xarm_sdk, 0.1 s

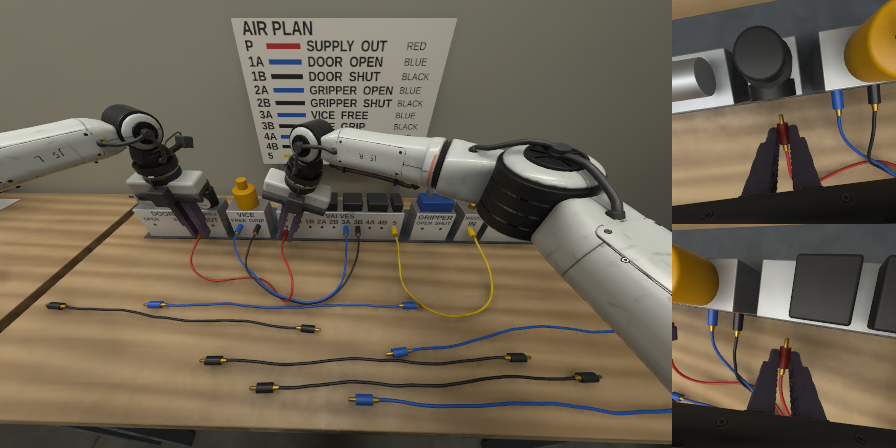R 556 124 70, 10 34 -94, -3 -94 -34, 14. L 562 335 74, 11 2 -99, -3 -100 -3, 14. Base. Head 0 41. Camera 155 0 454, 75 0 -66, 0 -100 0
right.set_servo_cartesian([555.6, 124.0, 70.3, -159.9, -5.1, -3.6])
right.set_gripper_position(91)
left.set_servo_cartesian([562.5, 335.3, 74.3, -178.5, -6.0, -1.6])
left.set_gripper_position(91)
base.move(0.0, 0.0, 0.0)
head.move(-0.1, 41.1)

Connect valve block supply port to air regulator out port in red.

right.set_servo_cartesian([569.4, 129.0, 58.3, -159.8, -6.1, -3.7])
right.set_gripper_position(0)
left.set_servo_cartesian([573.3, 335.3, 60.3, -178.5, -6.5, -1.5])
left.set_gripper_position(0)
